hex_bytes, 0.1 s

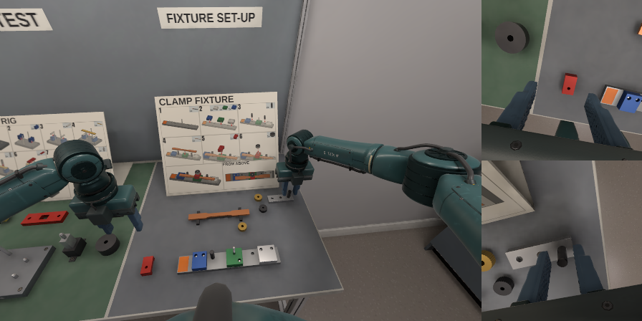R 172 543 477, 1 100 -1, 100 -1 9, 29. L -283 439 273, 0 100 0, 99 0 11, 60. Base. Head -6 40. Camera 583, 0 64 77, 100 0 0

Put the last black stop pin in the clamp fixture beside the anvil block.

800803804800800800FFF800800800800800800755800800800800800
